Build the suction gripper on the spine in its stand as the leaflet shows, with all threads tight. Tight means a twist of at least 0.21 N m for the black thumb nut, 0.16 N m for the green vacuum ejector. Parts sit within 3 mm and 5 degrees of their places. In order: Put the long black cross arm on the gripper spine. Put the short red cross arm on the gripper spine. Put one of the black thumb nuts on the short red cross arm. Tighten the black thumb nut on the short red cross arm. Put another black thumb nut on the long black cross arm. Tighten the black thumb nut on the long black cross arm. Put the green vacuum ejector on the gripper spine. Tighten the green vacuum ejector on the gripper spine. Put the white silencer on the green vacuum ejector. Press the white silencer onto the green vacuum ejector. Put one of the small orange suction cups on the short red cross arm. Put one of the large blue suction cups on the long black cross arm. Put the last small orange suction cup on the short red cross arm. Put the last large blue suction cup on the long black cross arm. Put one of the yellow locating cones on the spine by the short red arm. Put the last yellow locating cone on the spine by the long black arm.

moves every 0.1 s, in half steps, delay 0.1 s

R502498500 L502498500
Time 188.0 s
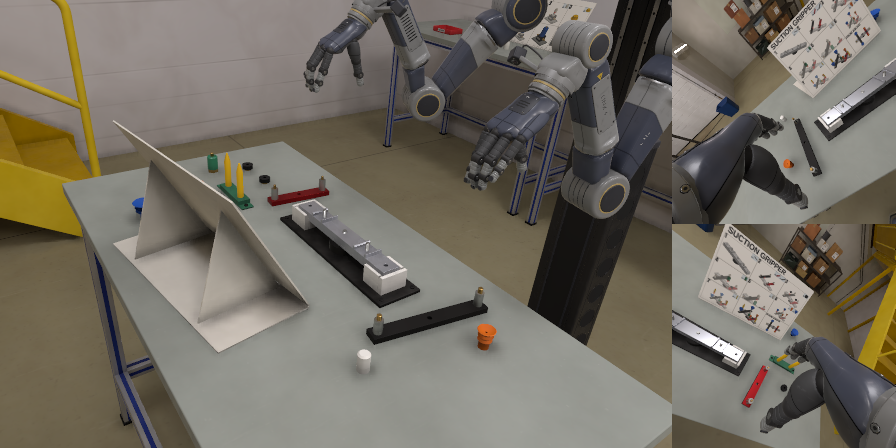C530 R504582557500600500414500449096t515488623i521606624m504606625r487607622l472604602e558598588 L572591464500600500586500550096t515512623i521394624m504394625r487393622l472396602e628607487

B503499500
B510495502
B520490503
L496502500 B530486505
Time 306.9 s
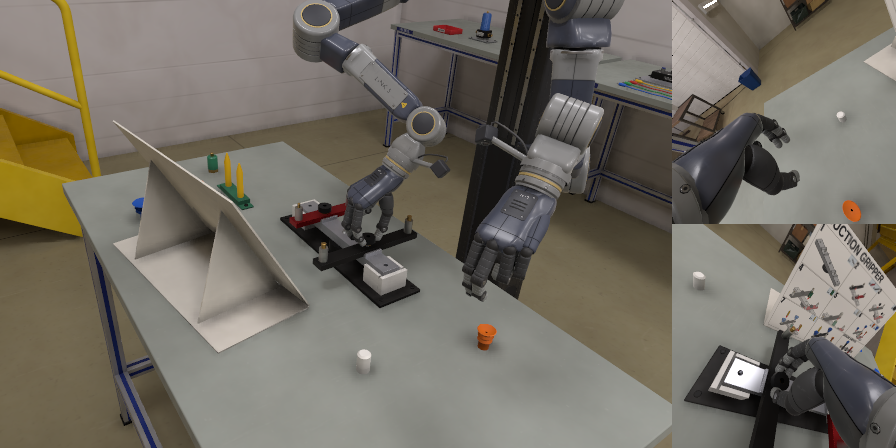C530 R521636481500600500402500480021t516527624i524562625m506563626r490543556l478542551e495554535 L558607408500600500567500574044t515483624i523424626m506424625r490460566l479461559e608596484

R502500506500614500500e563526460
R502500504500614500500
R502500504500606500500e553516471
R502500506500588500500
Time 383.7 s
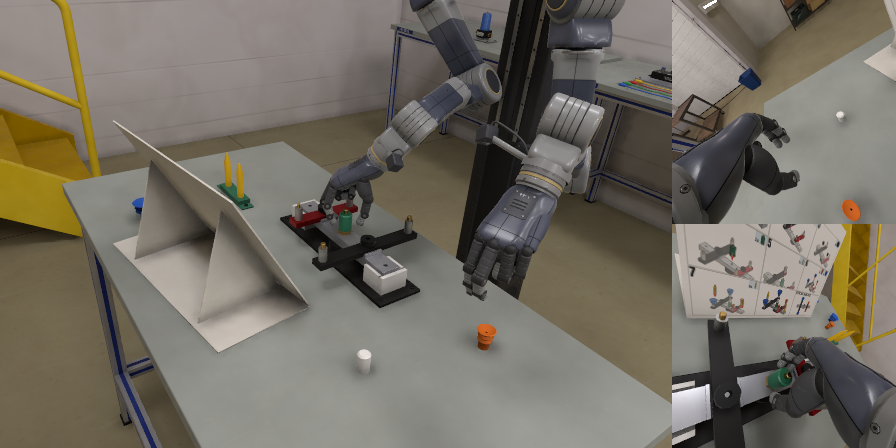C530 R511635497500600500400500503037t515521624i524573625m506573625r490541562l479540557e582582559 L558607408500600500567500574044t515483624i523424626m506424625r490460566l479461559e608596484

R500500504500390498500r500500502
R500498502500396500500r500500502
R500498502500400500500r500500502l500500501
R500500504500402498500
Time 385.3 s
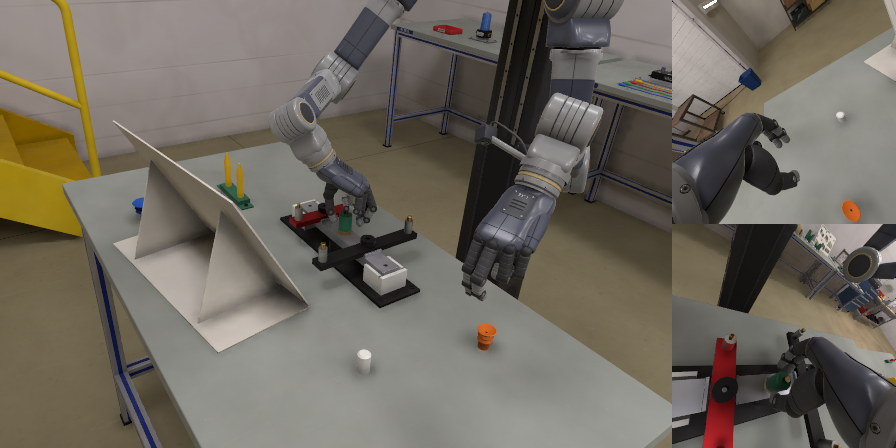C530 R511634497500600500597500523037t515521624i524573625m506573625r490541566l478540559e499578561 L558607408500600500567500574044t515483624i523424626m506424625r490460566l479461559e608596484

R500500506500388500500
R500500504500388500500
R500500504500390500500
R500498502500404500500e497460450
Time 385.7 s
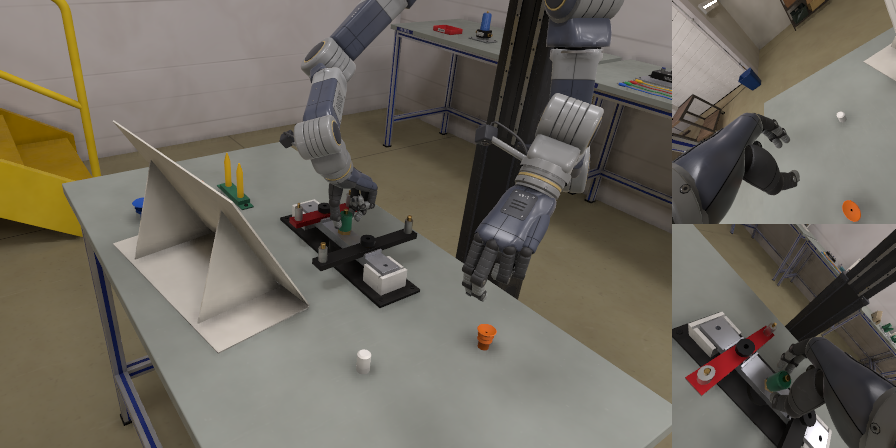C530 R511635497500600500548501588037t515521624i524573625m506573625r490541566l478540559e499569545 L558607408500600500567500574044t515483624i523424626m506424625r490460566l479461559e608595484

R500498502500422500500e485452462
R500498504500454500500
R500500504502484500500
hold
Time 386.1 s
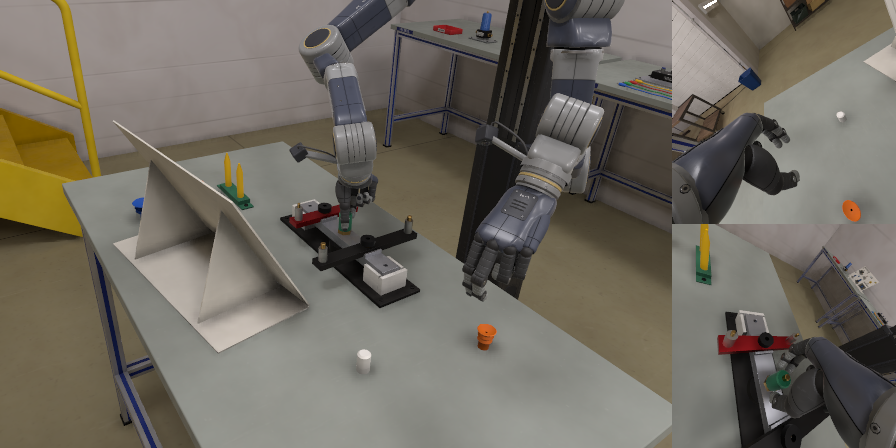C530 R511635497500600500512500599037t515521624i524573625m506573625r490541566l478540559e498563540 L558607408500600500567500574044t515483624i523424626m506424625r490460566l479461559e608596484

R500498502500500500500
hold
hold
Re506512504
Re512520508
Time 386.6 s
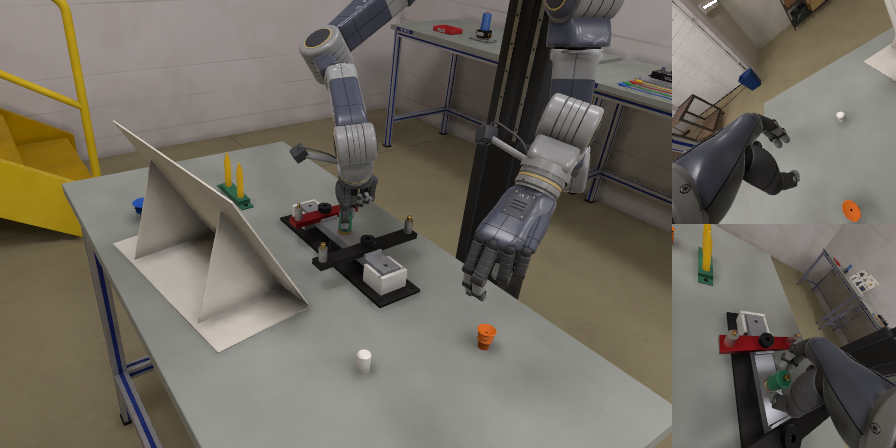C530 R511634497499600500512500599037t515521624i524573625m506573625r490541566l478540559e498564540 L558607408500600500567500574044t515483624i523424626m506424625r490460566l479461559e608596484

Rt500505500i500495500m501496500
R500498506500504500500
R500498506500506500500t500505500i500495500m500496500
R500500504498506500500t500504500i500495500m500495500e492490498
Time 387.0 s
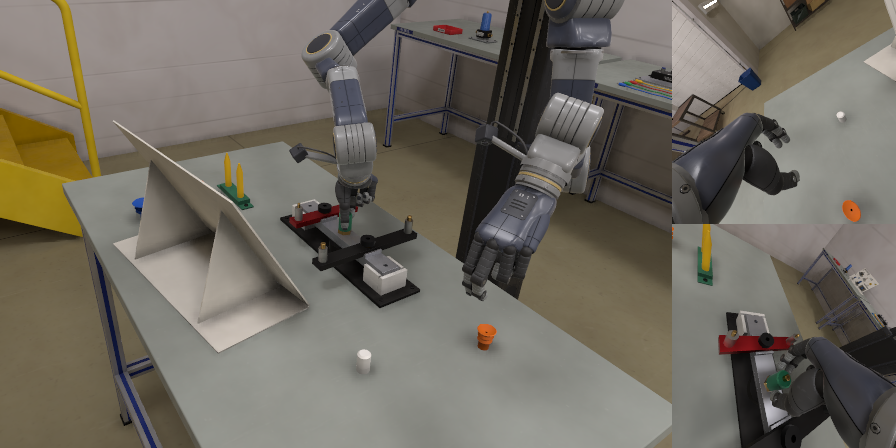C530 R511634497500600500513500599030t515524624i524569625m507570625r490541566l478540559e499566541 L558607408500600500567500574044t515483624i523424626m506424625r490460566l479461559e608596484

R500500502498506500500t500499500i500495500e490486496
R500500504500506500500i500495500m500495500e494490496
R502500504500518500500i499499500m500495500e492490498
R502498502500544500500m500495500e486490506
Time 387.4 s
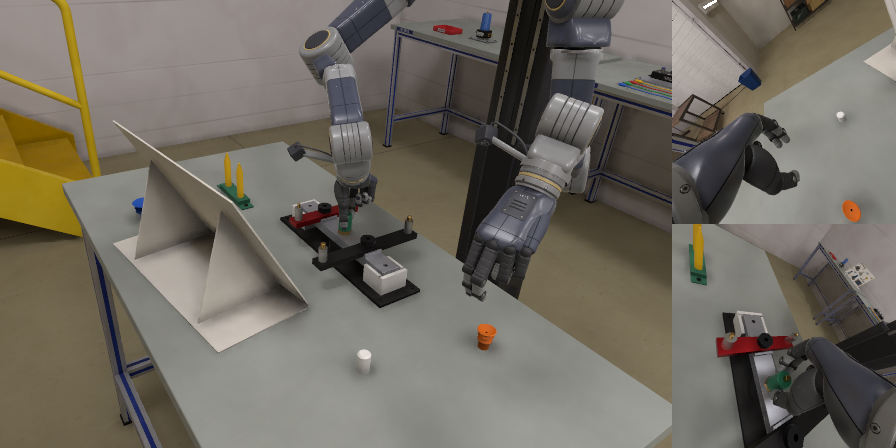C530 R511635497500600500519500598025t515524624i524563626m506564625r490541566l478540559e497563541 L558607408500600500567500574044t515483624i523424626m506424625r490460566l479461559e608595484

R500498502500572500500t500502500i499498500m500499500
R500500502500596500500t501510498i500494498m500497498r500500499l501500499
R500500502498608500500t502518495i499490497m499493496r500500497l501500497e484532568
R500500502498612500500t502515497i499492498
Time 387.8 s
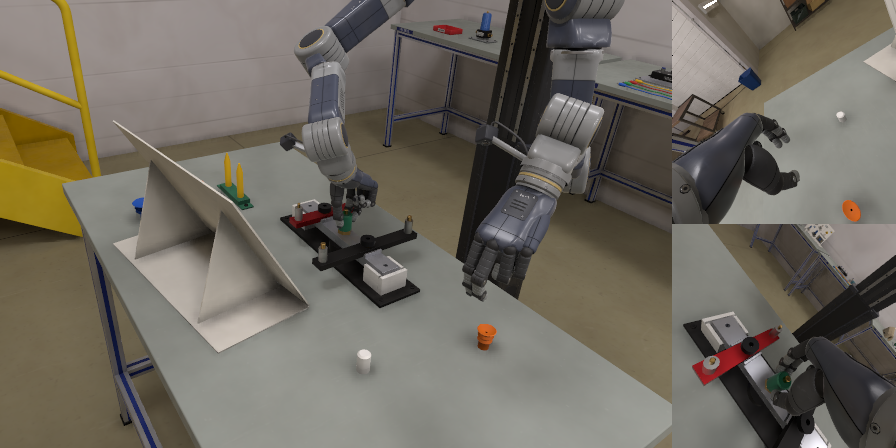C530 R511634497499600501563500578022t514525624i524563626m507563626r490541565l479540559e494565546 L558607408500600500567500574044t515483624i523424626m506424625r490460566l479461559e608596484

R502500504500612500500t502514497i498492498r500500497l500500497
R502498504500612500500t502516496i498491497m500492497r500500497
R502500504500612500500t503518495i498490497m500491497l500500498
R500500502500612500500t504521494i499489496m500490496r500500497l501501498
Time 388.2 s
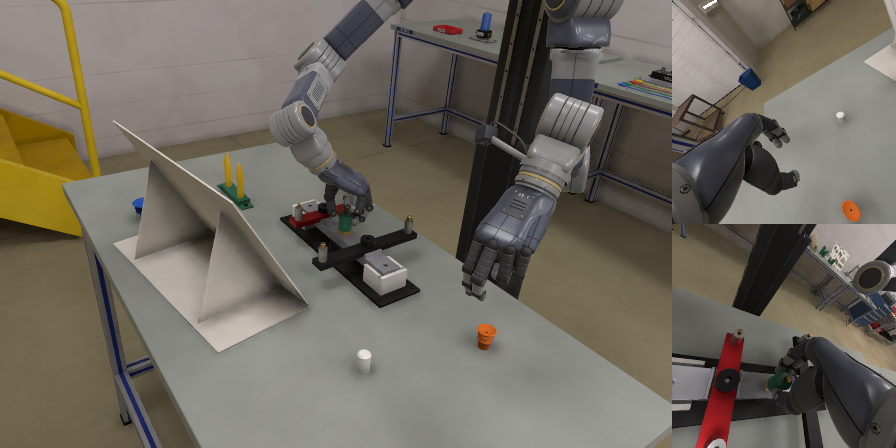C530 R511635497500600501600500494020t513527624i523562625m506562625r490541561l479540555e497579572 L558607408500600500567500574044t515483624i523424626m506424625r490460566l479461559e608595484

R500500502500612500500l501501498
R500500504500614502500t504520494r500501497l500501498
R502500504500608502500l500500498
R502500504500600502500
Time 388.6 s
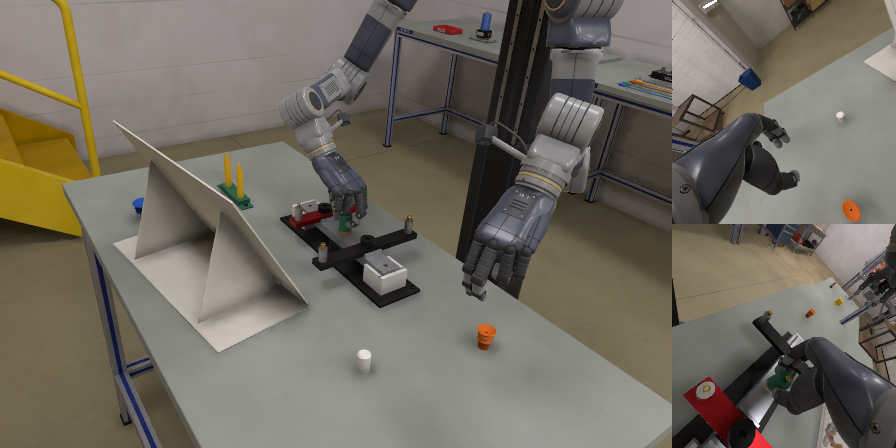C530 R511635497500600500562500421019t514528624i525561625m506563625r491541558l479541553e521592588 L558607408500600500567500574044t515483624i523424626m506424625r490460566l479461559e608595484

R502500502500594500500i497489496r499501499l500501499
R502498502500590500500
R502500504502588502500e661492458
R502500504504586502500
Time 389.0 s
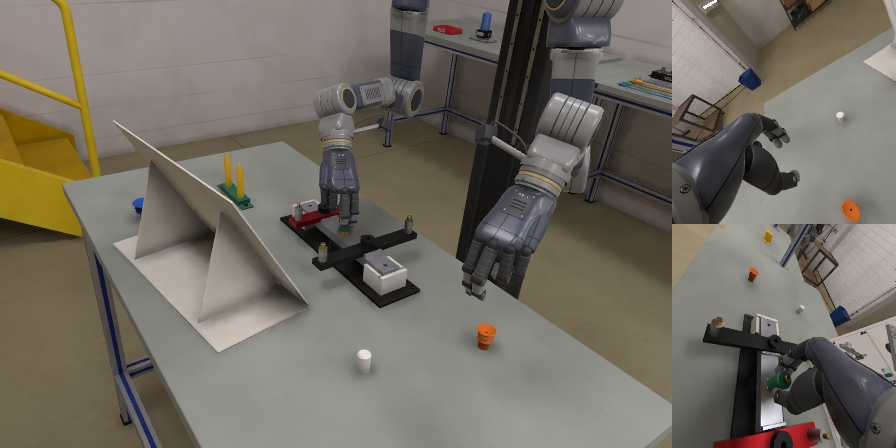C530 R510634496502600499495499400019t514528624i524562625m506562625r490542557l478542551e557595583 L558607408500600500567500574044t515483624i523424626m506424625r490460566l479461559e608596484

R502500504502586502500e615466461
R502502504502586502500e605458453
R504500504502584502500e569468466
R504500504502582500500e529486481
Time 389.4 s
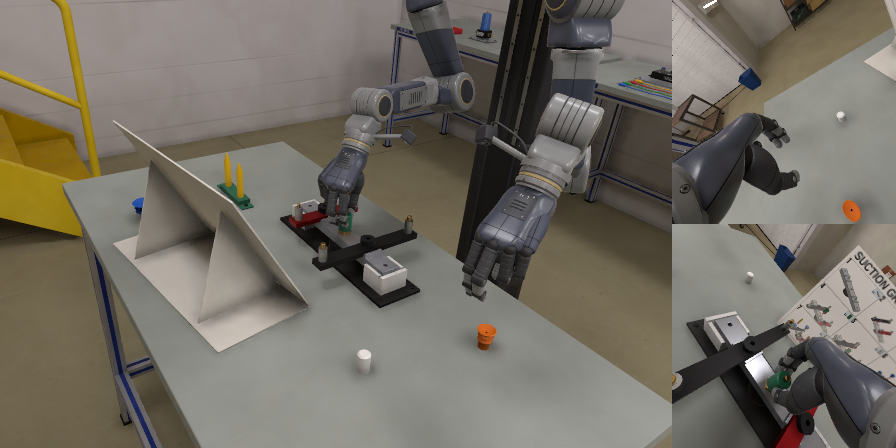C530 R510635497501600500435500424019t515528624i524562625m506562625r490542556l478542551e578588575 L558607408500600500567500574044t515483624i523424626m506424625r490460566l479461559e608595484

R504502504502584500500e500498484
R504502504502588500500e497496466
R504502504502592502500e514480434
R504502504502600500500
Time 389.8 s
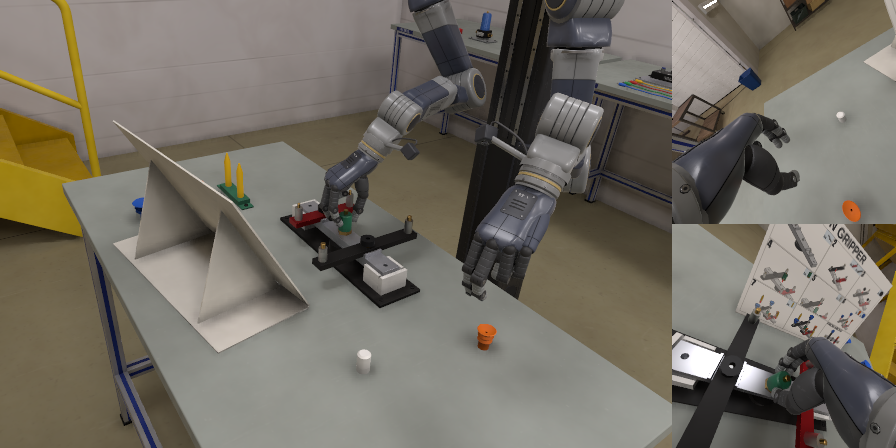C530 R510635497501600499402501478019t515528624i524562625m506562625r490542556l478542551e580586567 L558607408500600500567500574044t515483624i523424626m506424625r490460566l479461559e608596484

R504502504502608500500
R504502504502612500500
R504500504500612500500e471444383
R504500504500596500500e454460409
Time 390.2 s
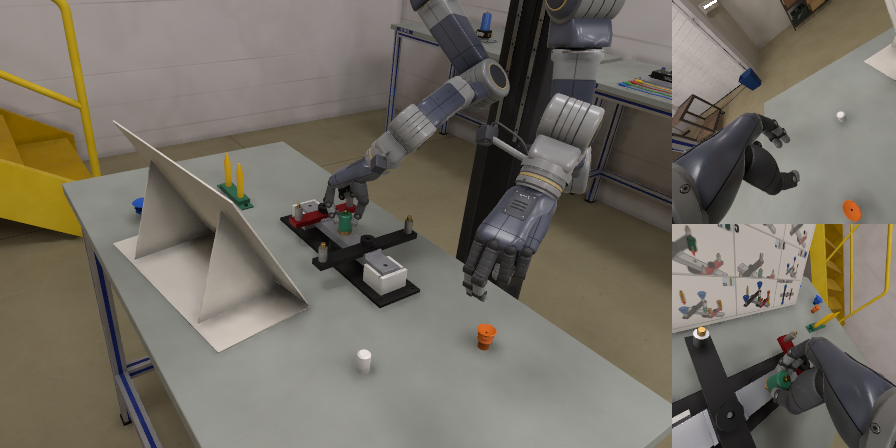C530 R510635497500600499412500547019t515528624i524562625m506562625r490542556l478542551e582576547 L558608408500600500567500574044t515483624i523424626m506424625r490460566l479461559e608596484

R504500504500576500500
R502500504500546498500
R502500502500518498500
hold
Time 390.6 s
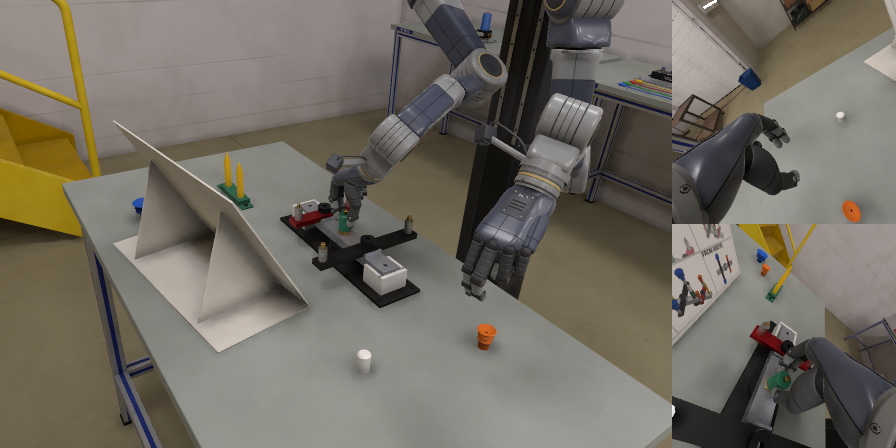C530 R510635497500600500452500588019t515527624i524562625m506562625r490542556l478542551e574569532 L558608408500600500567500574044t515483624i523424626m506424625r490460566l479461559e608596484

R502500504500500500500
Rt502517495i498489497m500492497r500501499
R502500504500498500500t501507498i499496499m500497499
R504500504500496500500t500499500i500501500m500501500r500499500
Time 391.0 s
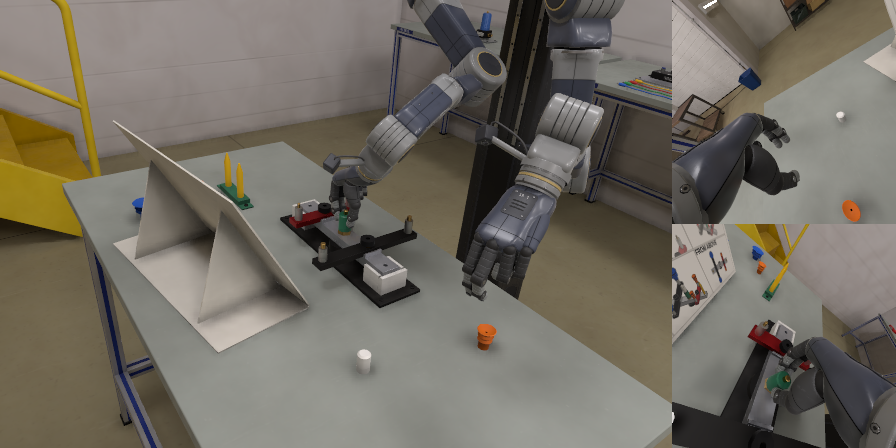C530 R510635497500600500453500588020t515527624i524562625m507562625r490543556l478542551e574569532 L558607408500600500567500574044t515483624i523424626m506424625r490460566l479461559e608596484

R504500502500494500500t500499500i500502500m500502500r500499500
R502500502500492500500t499498500i500503500m500503500
R500498502498474500500t499496500i500503500m500504500
R500498504498448500500t500494500i500508500m500508500r500499502l500498502
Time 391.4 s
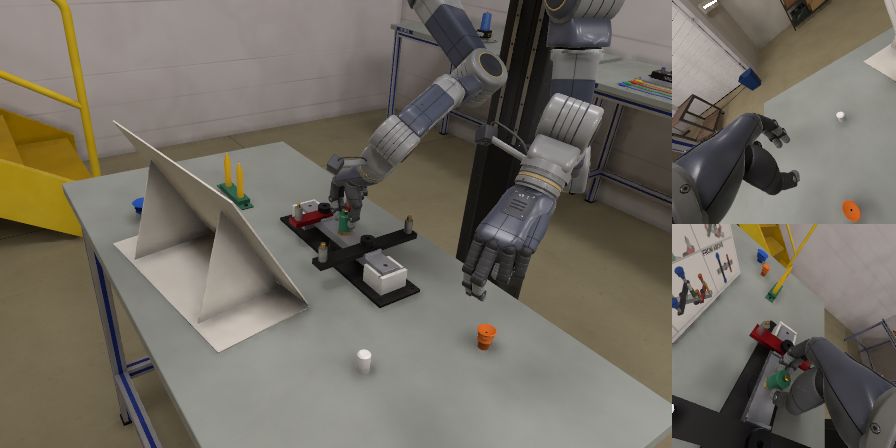C530 R510635497500600500443500582027t515524624i524566626m507566625r490542556l478542551e576570534 L558608408500600500567500574044t515483624i523424626m506424625r490460566l479461559e608596484

R502500504500420500500t500497500r500499506l501498503
R502500504500400500500l500498505e525558607
R500500504500390500500l500499504
R500500502500386500500r500500502
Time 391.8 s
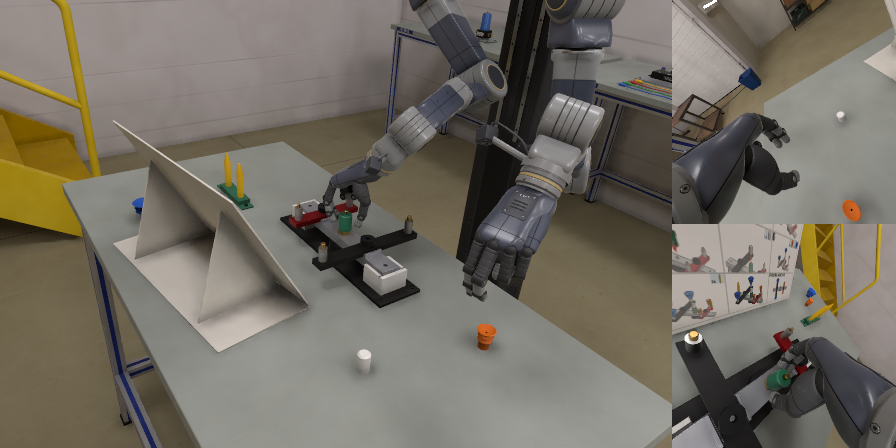C530 R511635497500600500404500526037t515521624i524573626m507572625r490541562l478539556e581582556 L558607408500600500567500574044t515483624i523424626m506424625r490460566l479461559e608596484

R500500502500386500500r500500502l501500502e457558627
R500500504500388500500r500500502
R500498502500394500500r500500502l501500502
R498498500500400498500r500500502l500500502e440522564
